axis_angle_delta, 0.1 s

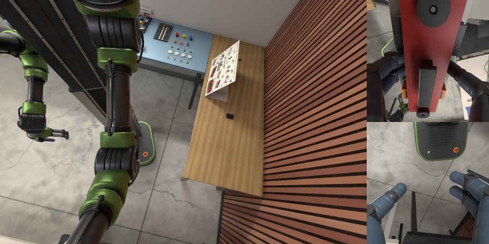R 117 -259 166, -4 16 -99, -3 99 16, 62, tips 0 -40 145, 12 39 146, -12 39 146. L 695 54 627, -1 0 -100, 68 -74 0, 46, tips 0 32 145, 12 -29 146, -12 -32 147. Base. Camera 518 270 1069, -36 19 -91, 24 96 11

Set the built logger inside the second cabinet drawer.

right position: -0.1 0.0 0.0; rotation: 0.39 -0.92 0.00 0.1; gripper: 6.2; thumb: 0.0 -0.1 0.0; index: 0.0 -0.1 0.0; middle: 0.0 0.0 0.0
left position: -0.1 0.0 0.6; rotation: 0.74 -0.67 -0.06 0.1; gripper: 3.1; thumb: 0.0 -2.5 -0.8; index: 0.0 1.7 -0.5; middle: 0.0 2.2 -0.6
base: -0.5 0.1 -1.3
